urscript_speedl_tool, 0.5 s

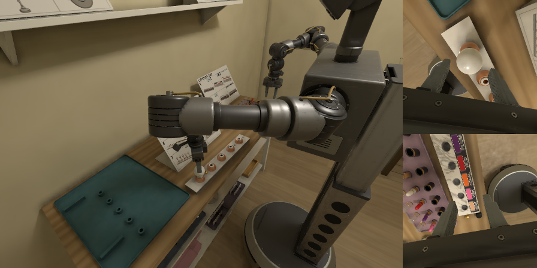R 430 541 1137, 0 100 0, 79 0 -61, 45. L -56 597 587, 1 100 0, -12 0 99, 66. Base. Camera 722, -4 59 81, 100 7 0

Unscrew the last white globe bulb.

speedl(in_tool([0.000, 0.000, 0.000, 0.00, 0.00, 0.00]), a=5) # right
rq_move(151) # right
speedl(in_tool([0.000, -0.002, 0.008, 0.00, 0.00, 0.05]), a=5) # left
rq_move(102) # left
set_base([0.000, 0.000, 0.000])
